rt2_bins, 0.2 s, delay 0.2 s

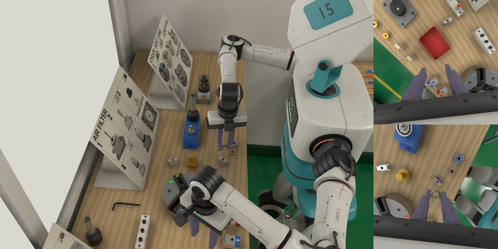R 351 2 121, 0 0 -100, -97 -24 0, 26. L 390 412 188, 0 0 -100, 86 -52 0, 50. Base. Camera 365 896 1105, 10 -71 -70, -99 -13 -1

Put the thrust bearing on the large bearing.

0 149 111 134 128 128 128 255 128 128 128 128 128 128 155 128 128 128
